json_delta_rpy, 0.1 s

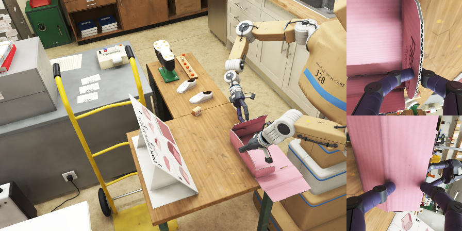R 402 -129 93, 18 92 -35, -1 35 94, 37, tips 0 -21 144, 0 33 148. L 471 25 90, 11 -51 -86, 99 4 10, 0, tips 0 21 144, 0 8 139. Base. Camera 930 716 1026, -17 -73 -67, -94 31 -10

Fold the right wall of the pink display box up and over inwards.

{"right": {"position": {"x": 0.2, "y": 2.2, "z": -3.2}, "rotation": {"roll": -3.4, "pitch": 0.0, "yaw": -0.2}, "grip": 0.36, "thumb": {"thumb_x": 0.0, "thumb_y": -2.1, "thumb_z": -0.1}}}
